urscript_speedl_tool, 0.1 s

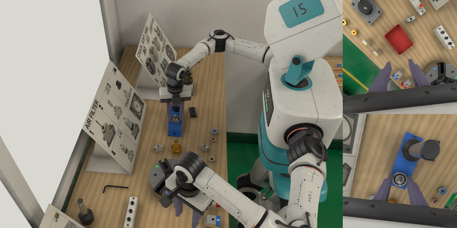R 7 1035 1029, 0 100 0, 99 0 11, 40. L 39 918 483, 0 100 0, -78 0 62, 50. Base. Camera 1105, -1 70 71, 100 1 0

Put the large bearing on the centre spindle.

speedl(in_tool([0.001, 0.000, -0.008, 0.00, 0.00, 0.00]), a=5) # right
rq_move(145) # right
speedl(in_tool([0.000, 0.000, 0.000, 0.00, 0.00, 0.00]), a=5) # left
rq_move(155) # left
set_base([0.000, 0.000, 0.00])
